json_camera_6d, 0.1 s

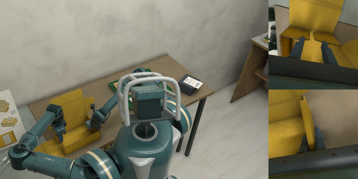R -248 217 1630, -31 37 88, 82 -37 44, 10. L -403 253 1487, -8 72 69, -57 -60 56, 42. Base. Camera 1274, 5 -75 -66
{"right": {"position": [-0.248, 0.217, 1.630], "rotation": [-0.485, -0.855, 0.183, 0.816, -0.368, 0.445], "gripper": 0.010}, "left": {"position": [-0.403, 0.253, 1.487], "rotation": [-0.821, 0.347, -0.453, -0.566, -0.603, 0.563], "gripper": 0.042}, "base": [0.000, 0.000, 0.000]}

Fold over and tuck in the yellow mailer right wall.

{"right": {"position": [-0.251, 0.217, 1.633], "rotation": [-0.487, -0.856, 0.177, 0.817, -0.374, 0.440], "gripper": 0.008}, "left": {"position": [-0.406, 0.254, 1.490], "rotation": [-0.821, 0.351, -0.450, -0.566, -0.599, 0.566], "gripper": 0.045}, "base": [0.000, 0.000, 0.001]}
